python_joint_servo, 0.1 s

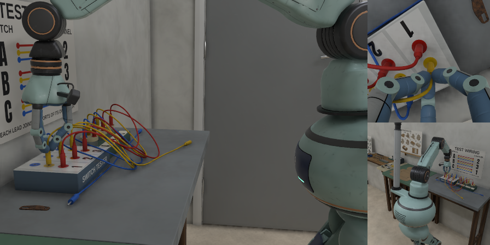R joints -15 49 67 -3 54 -13, 609 165 89, 5 0 -100, 87 49 5, 0, tips 0 -5 146, 11 7 146, -5 2 144. Torso joints 278. Base. Camera 224 885 308, 13 -97 -22, -99 -14 0
arm.servo_j([-0.262, 0.860, 1.161, -0.056, 0.942, -0.224])
arm.gripper.move(0.000)
arm.move_thumb(0.000, -0.005, 0.146)
arm.move_index(0.011, 0.007, 0.146)
arm.move_middle(-0.005, 0.002, 0.144)
torso.move(0.278)
base.move(0.000, 0.000, 0.000)

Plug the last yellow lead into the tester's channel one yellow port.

arm.servo_j([-0.260, 0.878, 1.154, -0.057, 0.934, -0.224])
arm.move_thumb(0.000, 0.005, 0.140)
arm.move_index(-0.004, -0.002, 0.138)
arm.move_middle(0.008, -0.004, 0.136)
